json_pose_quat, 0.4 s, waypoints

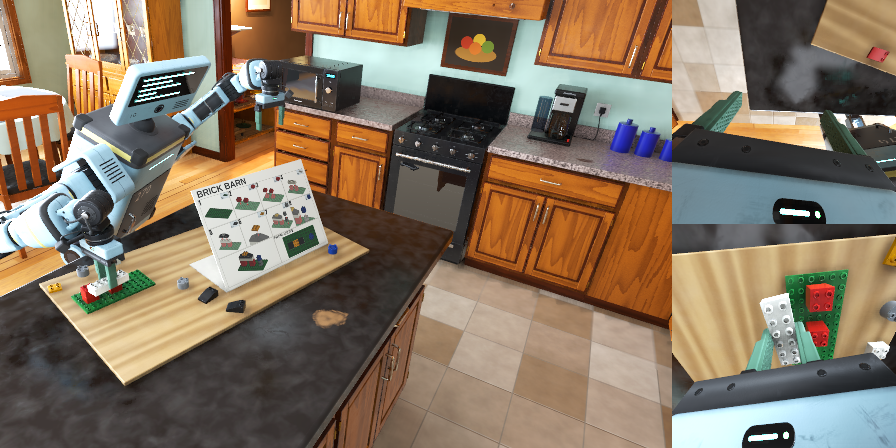R 310 -560 93, 1 -1 -100, -92 39 -1, 31. L 470 302 293, 0 0 -100, -47 -88 0, 110. Base. Camera 1025 -1449 831, -13 87 -47, 98 18 7
{"right": {"position": [0.310, -0.560, 0.093], "rotation": [0.002, -0.554, 0.832, -0.006], "gripper": 0.031}, "left": {"position": [0.470, 0.302, 0.293], "rotation": [0.002, 0.970, -0.242, -0.001], "gripper": 0.110}, "base": [0.000, 0.000, 0.000]}

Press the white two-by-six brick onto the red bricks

{"right": {"position": [0.264, -0.531, 0.084], "rotation": [0.001, -0.496, 0.868, -0.001], "gripper": 0.000}, "left": {"position": [0.471, 0.302, 0.293]}}
